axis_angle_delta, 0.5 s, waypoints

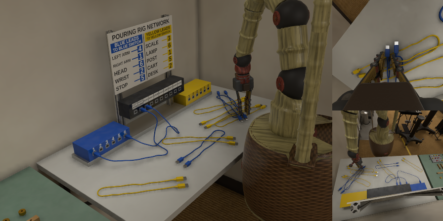R 301 -403 42, -6 -4 -100, 81 59 -7, 21. Base. Camera -66 1212 864, 40 -80 -44, -90 -42 -6

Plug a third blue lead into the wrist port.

position: -0.2 0.0 -1.3; rotation: 0.11 0.10 -0.99 0.5
base: 0.0 0.0 0.0
